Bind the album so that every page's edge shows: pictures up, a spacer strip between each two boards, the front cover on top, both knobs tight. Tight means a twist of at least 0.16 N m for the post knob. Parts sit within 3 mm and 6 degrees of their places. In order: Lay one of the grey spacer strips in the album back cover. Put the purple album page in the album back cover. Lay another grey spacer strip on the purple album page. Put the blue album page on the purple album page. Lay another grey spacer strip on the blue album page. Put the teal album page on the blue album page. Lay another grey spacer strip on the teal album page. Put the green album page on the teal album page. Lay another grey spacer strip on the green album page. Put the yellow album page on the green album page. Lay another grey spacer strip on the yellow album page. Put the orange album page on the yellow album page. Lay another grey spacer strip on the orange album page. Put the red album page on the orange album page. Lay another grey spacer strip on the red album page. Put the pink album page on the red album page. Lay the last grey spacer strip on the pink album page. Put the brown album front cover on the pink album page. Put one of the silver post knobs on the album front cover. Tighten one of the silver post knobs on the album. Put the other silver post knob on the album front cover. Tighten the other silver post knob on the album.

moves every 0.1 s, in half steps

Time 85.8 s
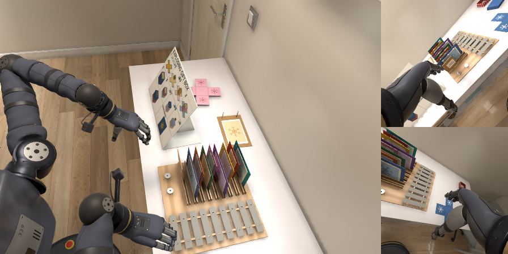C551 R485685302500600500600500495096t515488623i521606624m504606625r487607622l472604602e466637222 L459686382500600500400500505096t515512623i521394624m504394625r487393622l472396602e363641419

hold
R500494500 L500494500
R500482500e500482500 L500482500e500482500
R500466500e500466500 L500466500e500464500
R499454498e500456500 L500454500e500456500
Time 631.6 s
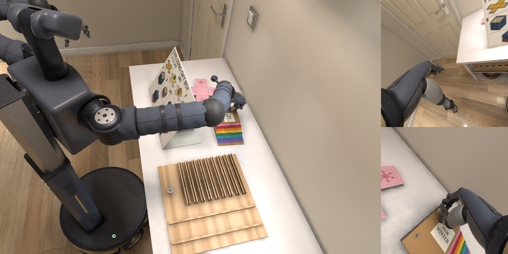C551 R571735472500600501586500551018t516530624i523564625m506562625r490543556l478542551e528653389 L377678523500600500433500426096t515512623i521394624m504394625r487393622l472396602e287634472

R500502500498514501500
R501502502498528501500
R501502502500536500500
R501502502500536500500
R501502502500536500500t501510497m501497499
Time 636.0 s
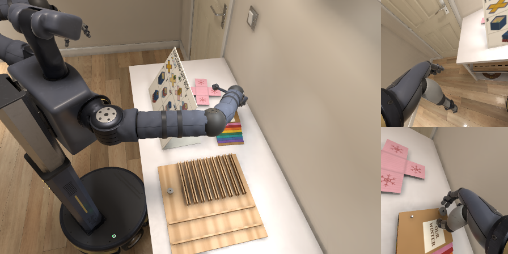C551 R571734472500600500545500589040t515519624i524575625m507574625r490540566l479539560e529658383 L377678523500600500433500426096t515512623i521394624m504394625r487393622l472396602e287634472

R500500500500460500500
R500500500500462500500
R500500500500462500500
R500500500500460500500
R500500500500460500500e496518522
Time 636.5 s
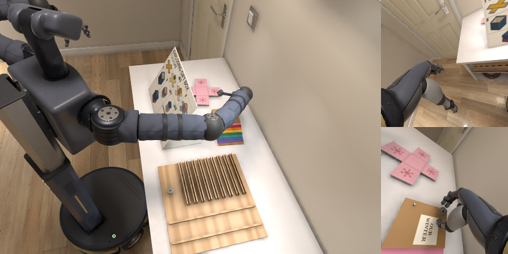C551 R571734472500600500511500599040t515519624i524575625m507574625r490540566l479539560e529666384 L377678523500600500433500426096t515512623i521394624m504394625r487393622l472396602e287634472

R500500500500460500500
R500498500499460498500
R498500501500460500500
R498502501500462500500
R500502500500464500500
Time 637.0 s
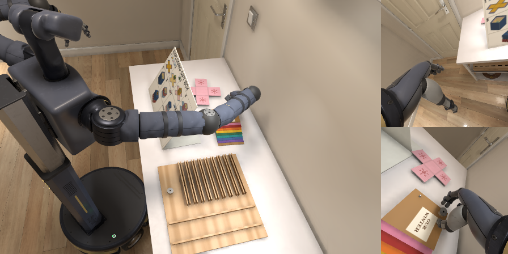C551 R571734472500600500475500597040t515519624i524575625m507574625r490540566l479539560e527671394 L377678523500600500433500426096t515512623i521394624m504394625r487393622l472396602e287635472

R501500502500476500500
hold
hold
hold
hold
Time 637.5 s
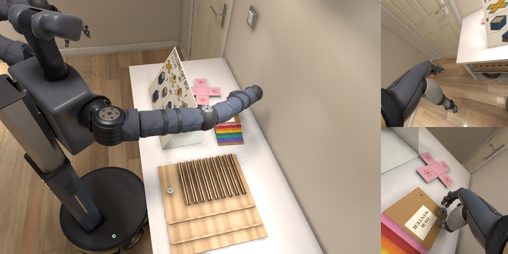C551 R571734473500600500468500595040t515519624i524575625m507574625r490540566l479539560e525672399 L377678523500600500433500426096t515512623i521394624m504394625r487393622l472396602e287635472

R501500498t500504500i500497500m499496500
R503500497t500505500i500496500m499495500
Ri500496500
Rt500504500i500496500m500495500
Rt500503500i500496500m500496500
